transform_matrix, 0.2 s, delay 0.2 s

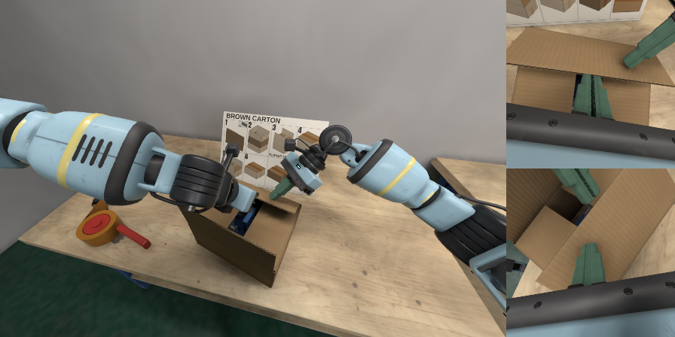R 500 -61 959, -22 66 -72, 95 32 0, 0. L 484 19 975, 51 -32 -80, -53 -85 0, 2. Base. Head 0 41. Camera 192 0 1332, 75 0 -66, 0 -100 0
right matrix: -0.233 0.948 -0.218 0.500 0.684 0.319 0.656 -0.061 0.691 0.004 -0.723 0.959; gripper: 0.000
left matrix: 0.675 -0.532 0.511 0.484 -0.425 -0.847 -0.319 0.019 0.603 -0.002 -0.798 0.975; gripper: 0.002
base: 0.000 0.000 0.000
head: 0.002 0.722

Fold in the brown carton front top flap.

right matrix: -0.246 0.947 -0.206 0.488 0.737 0.321 0.595 -0.053 0.629 -0.005 -0.777 0.921
left matrix: 0.517 -0.744 0.423 0.434 -0.588 -0.668 -0.457 0.066 0.622 -0.013 -0.783 1.035; gripper: 0.000
